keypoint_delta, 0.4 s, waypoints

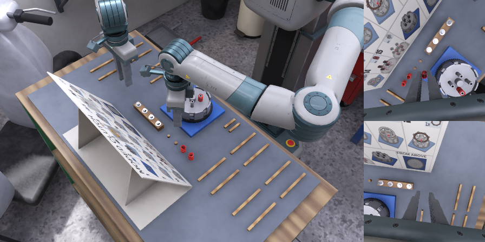R -192 798 760, 0 100 0, -65 0 76, 26. L -17 815 604, 0 100 0, 6 0 100, 16. Camera 909, 0 81 59, 100 1 0

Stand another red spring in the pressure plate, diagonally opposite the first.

R500500500 L521455592500500493501500507
